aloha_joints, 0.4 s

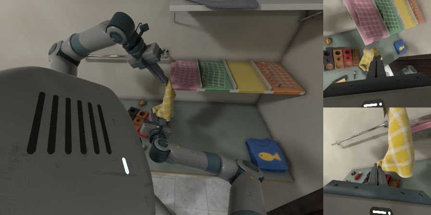R joints 57 2 -89 128 -10 -79 95, 467 253 280, 67 71 -22, 58 -68 -44, 2. L joints 105 57 -67 129 98 -87 92, 516 209 468, 43 -30 -85, 18 -89 41, 2. Torso joints 722. Base. Camera 83 -110 834, 56 44 -71, 59 -80 -3
[1.829, 0.998, -1.172, 2.260, 1.713, -1.525, 1.611, 0.02, 0.997, 0.043, -1.562, 2.233, -0.183, -1.385, 1.651, 0.02, 0.722, 0.000, 0.000, 0.000]

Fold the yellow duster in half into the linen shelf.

[1.793, 0.920, -1.181, 2.289, 1.589, -1.459, 1.579, 0.01, 1.029, 0.079, -1.403, 2.346, 0.094, -1.431, 1.719, 0.02, 0.721, 0.000, 0.000, 0.000]
